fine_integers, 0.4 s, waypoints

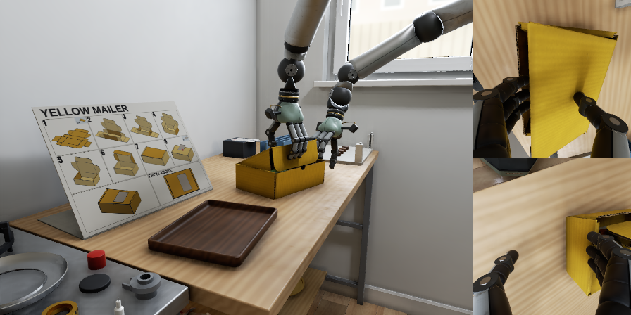R 612 -59 903, -1 42 -91, 4 91 42, 106, tips 0 -63 145, 23 61 146, 0 61 146, -23 65 145. L 632 149 960, 8 0 -100, 99 -7 8, 67, tips 0 43 145, 23 -42 147, 0 -41 146, -23 -42 147. Base. Camera 57 953 1138, 68 -71 -20, -72 -69 -1
61189,-5939,90267,-605,-30495,-6722,10605,0,-6297,14530,2303,6076,14646,0,6078,14631,-2303,6496,14506,63170,14862,95982,22539,21045,967,6666,0,4298,14502,2303,-4167,14669,0,-4139,14637,-2303,-4154,14678,0,0,0

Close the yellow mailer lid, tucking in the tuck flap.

60645,-6501,88271,-930,-30328,-5360,11010,0,-6224,14529,2303,6054,14719,0,6538,14478,-2303,1824,14516,61966,14815,94138,23637,21967,-1207,6331,0,4239,14545,2303,-3942,14658,0,-3839,14737,-2303,-3997,14692,-11,-8,-4
